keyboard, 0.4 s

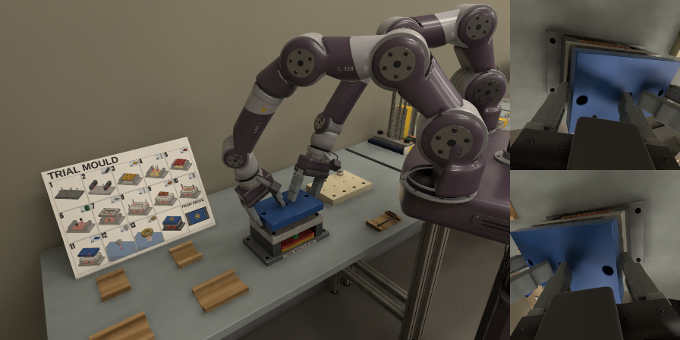R 114 517 854, -35 91 -22, 77 41 49, 73. L 14 518 789, 34 92 22, 77 -40 49, 73. Base. Camera 644, -2 44 90, 100 5 0

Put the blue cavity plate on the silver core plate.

R> a1 f9 w1 x2 L> f9 w1 x2
